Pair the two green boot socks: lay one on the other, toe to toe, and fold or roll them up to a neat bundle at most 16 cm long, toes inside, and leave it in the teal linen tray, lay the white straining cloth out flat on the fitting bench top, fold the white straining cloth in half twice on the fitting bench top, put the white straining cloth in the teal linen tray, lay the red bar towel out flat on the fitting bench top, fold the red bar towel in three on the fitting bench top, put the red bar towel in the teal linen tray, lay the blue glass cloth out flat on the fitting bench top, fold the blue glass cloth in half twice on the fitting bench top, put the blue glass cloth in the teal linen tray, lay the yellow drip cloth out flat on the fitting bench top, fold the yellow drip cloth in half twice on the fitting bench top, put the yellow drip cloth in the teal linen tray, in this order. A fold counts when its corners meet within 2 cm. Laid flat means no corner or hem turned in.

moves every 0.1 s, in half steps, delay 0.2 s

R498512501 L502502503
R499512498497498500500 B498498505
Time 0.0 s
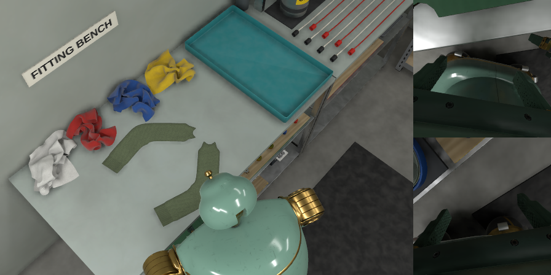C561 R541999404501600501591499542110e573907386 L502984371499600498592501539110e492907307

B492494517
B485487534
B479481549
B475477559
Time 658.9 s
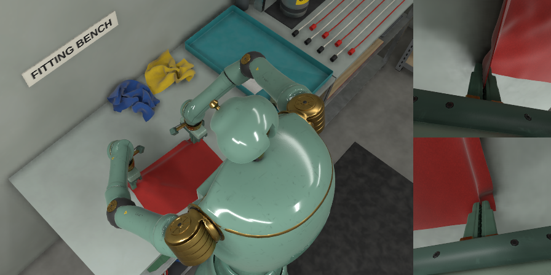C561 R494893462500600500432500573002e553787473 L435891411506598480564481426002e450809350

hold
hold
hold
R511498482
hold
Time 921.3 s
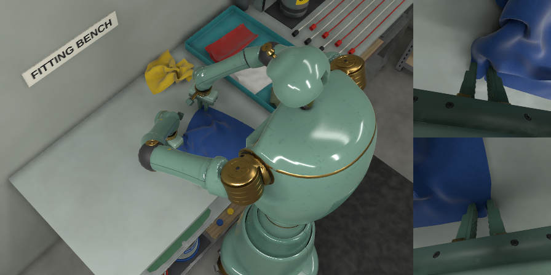C561 R504894503500600501410500543017e571797493 L470894454498600500573502431017e472792389

R501490394
hold
R502488396488482501497 L556500495501510494497
hold
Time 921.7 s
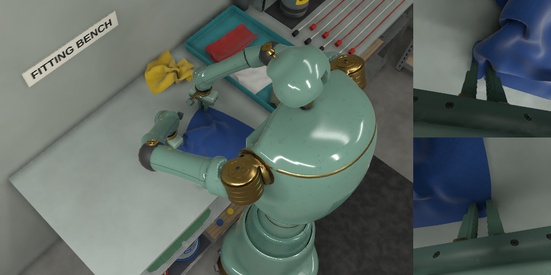C561 R504894503500600501410499543015e571797493 L470893454498600500573502431014e472792390

R502490396487482502497 L556498495501510494497
hold
R503490395488484504497
R502488393 L555498496498508494500
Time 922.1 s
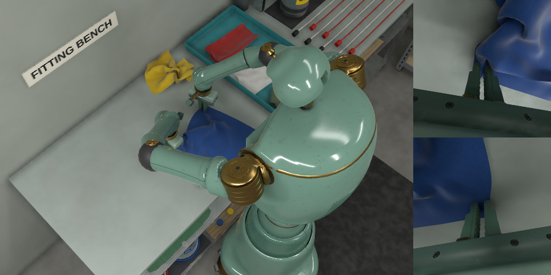C561 R503894503500600501410500543008e570797493 L470893454497600500573502431008e472792389

R502488393487482502506
R502490396
R502490396
L555500496
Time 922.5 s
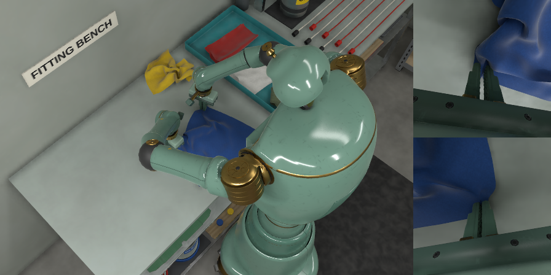C561 R503894503500600501410499543007e571797493 L470894454497600500573502432008e473792390

hold
L555498496
R503488395488482501497 L555498496501510494497
hold
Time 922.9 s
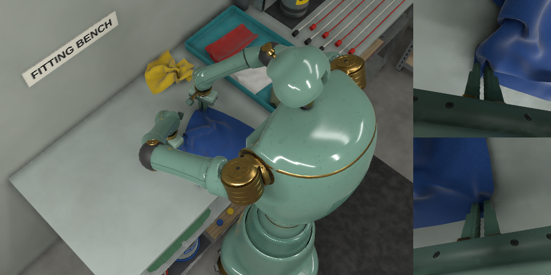C561 R503894503500600501410500543007e570797493 L470894454497600500573502432008e473792390

R501488394488482504500
R501490394488482504504 L556500495500510493504
R501490394487482502497 L555498496500510493497
hold
